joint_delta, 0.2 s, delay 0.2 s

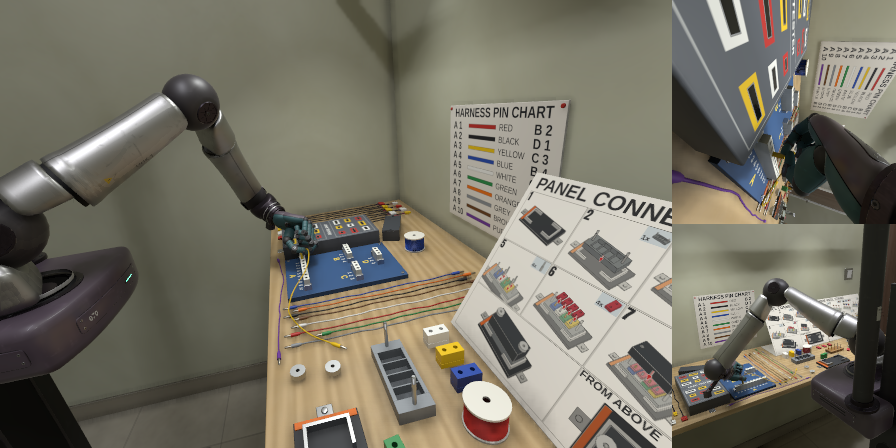R joints -32 65 31 83 -87 90 81, 491 253 50, 0 -79 -62, 100 -1 0, 0, tips 12 46 103, 20 48 106, 7 45 62, -10 43 56, -22 41 51. Torso joints 662. Base. Camera 482 -495 405, 13 93 -35, 98 -18 -12

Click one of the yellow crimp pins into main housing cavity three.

R498492503506506503495501t508512492i503485489m500500500r500500500l501500500 B500500500
